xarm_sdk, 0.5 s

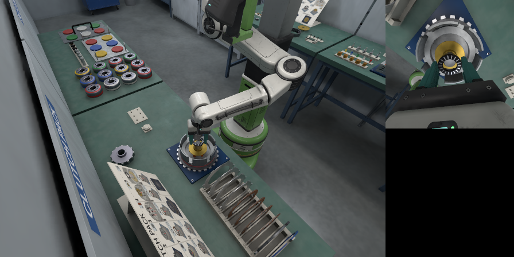R 585 220 982, 0 0 -100, 86 -50 0, 55. Base. Camera 942 669 1721, -39 -53 -75, -82 58 1
arm.set_servo_cartesian([584.8, 219.7, 982.1, 179.8, 0.1, 59.7])
arm.set_gripper_position(495)
base.move(0.0, 0.0, 0.0)

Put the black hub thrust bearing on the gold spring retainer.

arm.set_servo_cartesian([584.7, 219.1, 973.4, 179.9, 0.0, 59.7])
arm.set_gripper_position(408)
